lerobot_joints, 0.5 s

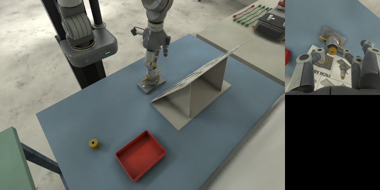R joints -4 7 24 115 -22 69 -109, 453 196 147, 0 0 -100, -49 87 1, 23, tips 0 -24 176, 30 95 177, 0 22 178, -30 94 176. Torso joints 668. Camera 878 -164 631, -49 35 -80, 57 82 1
{"j1.pos": -3.8, "j2.pos": 7.1, "j3.pos": 24.0, "j4.pos": 114.7, "j5.pos": -22.0, "j6.pos": 69.1, "j7.pos": -108.8, "grip.pos": 15, "thumb_x.pos": 0.0, "thumb_y.pos": -24.3, "thumb_z.pos": 175.7, "index_x.pos": 30.3, "index_y.pos": 94.9, "index_z.pos": 176.5, "middle_x.pos": 0.0, "middle_y.pos": 22.4, "middle_z.pos": 178.0, "ring_x.pos": -30.3, "ring_y.pos": 94.3, "ring_z.pos": 176.3, "t1.pos": 668.2}

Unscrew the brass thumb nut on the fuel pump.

{"j1.pos": -1.3, "j2.pos": 7.2, "j3.pos": 27.0, "j4.pos": 114.6, "j5.pos": -23.0, "j6.pos": 69.2, "j7.pos": -148.1, "grip.pos": 6, "thumb_x.pos": 0.0, "thumb_y.pos": -15.8, "thumb_z.pos": 172.9, "index_x.pos": 30.3, "index_y.pos": 95.4, "index_z.pos": 175.8, "middle_x.pos": 0.0, "middle_y.pos": 6.6, "middle_z.pos": 172.3, "ring_x.pos": -30.3, "ring_y.pos": 94.2, "ring_z.pos": 176.3, "t1.pos": 668.3}
